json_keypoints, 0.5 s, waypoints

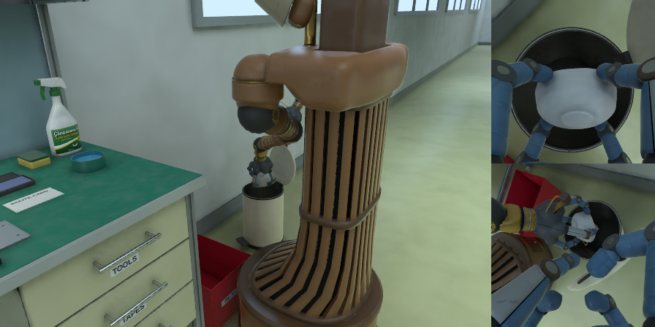R 497 -615 661, 25 56 -79, -33 -72 -62, 15, tips 0 0 178, 34 0 132, 0 35 132, -34 0 132. L 549 -492 413, 23 -36 -90, -4 -93 36, 81, tips 0 55 177, 50 0 177, 0 -46 177, -49 0 177. Camera -545 1181 1307, 54 -75 -37, -82 -58 -2
{"right": {"points": [466.9, -682.5, 755.2, 503.0, -602.5, 671.6, 491.6, -627.6, 650.0], "thumb": [0.0, 0.0, 178.3], "index": [34.4, -0.2, 132.3], "middle": [0.2, 34.7, 131.7], "ring": [-34.1, 0.2, 132.0]}, "left": {"points": [521.3, -448.8, 521.1, 547.0, -539.3, 431.0, 550.9, -444.8, 394.3], "thumb": [0.0, 55.3, 177.1], "index": [49.9, 0.1, 177.2], "middle": [0.2, -45.7, 176.7], "ring": [-48.8, 0.0, 177.4]}}

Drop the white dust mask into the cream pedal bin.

{"right": {"points": [466.2, -683.1, 754.7, 502.4, -602.9, 671.3, 490.9, -628.1, 649.5], "thumb": [0.0, 0.5, 178.0], "index": [34.5, -0.2, 132.3], "middle": [0.3, 34.8, 131.6], "ring": [-34.5, 0.4, 132.5]}, "left": {"points": [521.2, -450.0, 518.4, 547.2, -534.3, 426.2, 550.9, -453.7, 394.4], "thumb": [0.0, 52.5, 176.1], "index": [41.6, -1.3, 174.8], "middle": [2.2, -39.8, 174.8], "ring": [-43.1, 0.8, 175.3]}}
